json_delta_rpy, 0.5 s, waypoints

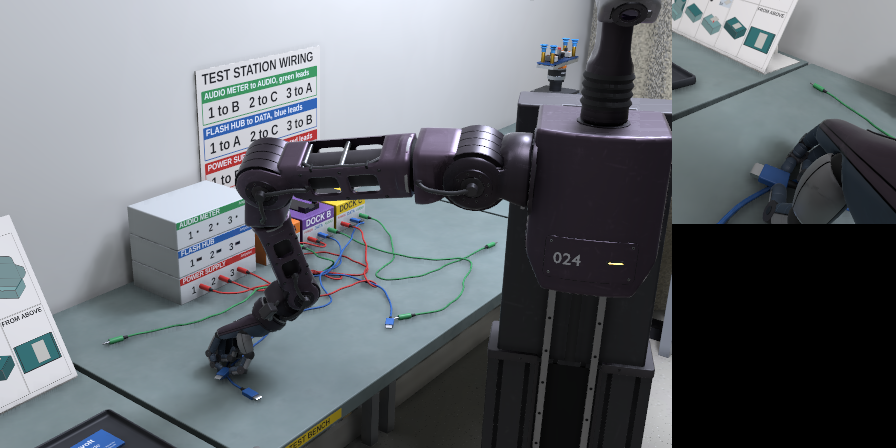R 11 -576 852, 44 -10 -89, -21 -98 0, 5, tips 15 26 90, 15 50 91, 5 36 56, -8 34 51, -17 33 46. Base. Camera 1209 -80 1642, -90 -23 -37, -25 97 1

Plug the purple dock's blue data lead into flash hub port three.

{"arm": {"position": {"x": 0.0, "y": 0.0, "z": 30.0}, "grip": 0.00, "thumb": {"thumb_x": 0.7, "thumb_y": 9.0, "thumb_z": -3.9}, "index": {"index_x": 2.0, "index_y": -9.2, "index_z": -3.7}, "middle": {"middle_x": 0.0, "middle_y": 0.5, "middle_z": -2.7}, "ring": {"ring_x": 0.1, "ring_y": 0.9, "ring_z": -2.9}, "little": {"little_x": -0.2, "little_y": 1.0, "little_z": -2.3}}, "base": {"forward": -0.2, "left": 0.0, "turn_left": 0.0}}
